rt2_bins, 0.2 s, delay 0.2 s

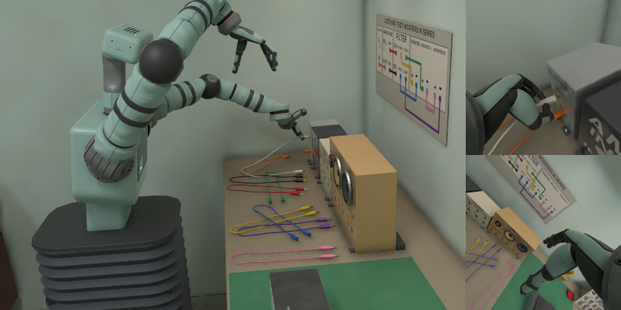R 441 -85 1321, 0 0 -100, 100 0 0, 81, tips 13 -10 103, 18 89 104, 3 90 105. L 648 571 902, 50 0 -87, 1 -100 0, 2, tips 15 -28 90, 15 -48 91, 6 -38 53. Base. Camera 377 -1438 1562, -1 94 -33, 100 -2 -9

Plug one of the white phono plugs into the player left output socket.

0 128 128 128 128 128 128 0 128 128 128 128 128 128 128 128 128 128 128 128 128 128 128 255 129 126 127 129 130 127 128 128 128 128 128 128
